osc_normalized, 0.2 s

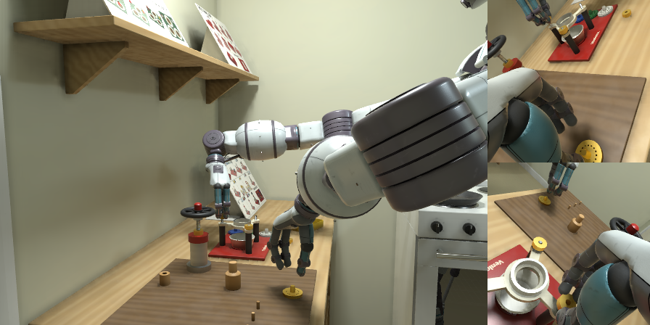R 845 -123 127, 0 1 -100, -43 90 0, 17, tips 21 39 153, 33 76 154, 8 75 154. L 528 152 86, 0 1 -100, -85 53 0, 40, tips 21 -28 153, 34 -88 154, 9 -88 154. Base. Camera 282 1089 457, 37 -92 -12, -93 -37 -1

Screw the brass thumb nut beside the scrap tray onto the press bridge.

[-0.001, 0.004, -0.014, 0.000, 0.000, 0.000, 0.97, 0.000, 0.000, 0.000, 0.000, 0.000, 0.000, 0.000, 0.000, 0.000, 0.000, 0.000, 0.000, 0.000, 0.000, 0.000, 0.33, 0.000, 0.000, 0.000, 0.000, 0.000, 0.000, 0.000, 0.000, 0.000, 0.000, 0.000, 0.000]
